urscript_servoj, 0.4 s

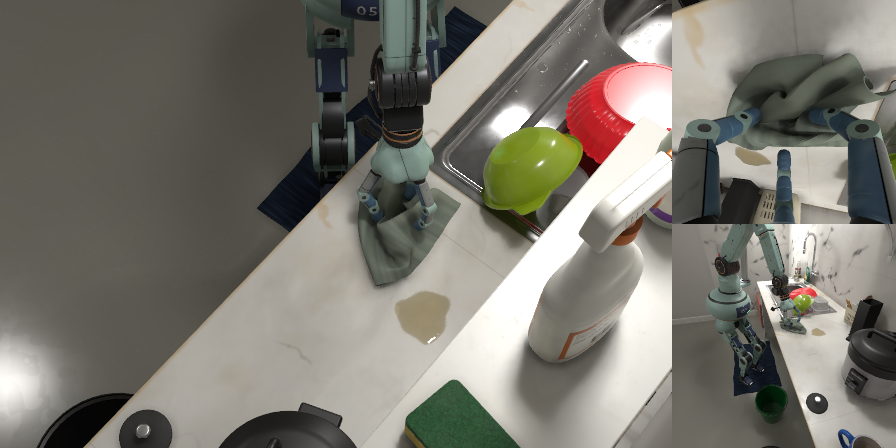R joints 1 30 121 -2 1 -95, 472 -10 829, 33 -1 -95, -10 99 -4, 63, tips 0 -38 147, 35 21 147, -35 20 147. Torso joints 265. Camera 1277 -142 2401, -45 1 -89, 8 100 -2
servoj([0.0183, 0.5263, 2.1136, -0.0367, 0.0232, -1.6550])
rq_move(142)
set_thumb([0.000, -0.038, 0.147])
set_index([0.035, 0.021, 0.147])
set_middle([-0.035, 0.020, 0.147])
set_torso([0.265])

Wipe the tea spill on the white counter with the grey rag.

servoj([0.0177, 0.5317, 2.1128, -0.0601, 0.0182, -1.6311])
rq_move(169)
set_thumb([0.000, -0.029, 0.147])
set_index([0.028, 0.016, 0.147])
set_middle([-0.028, 0.016, 0.147])
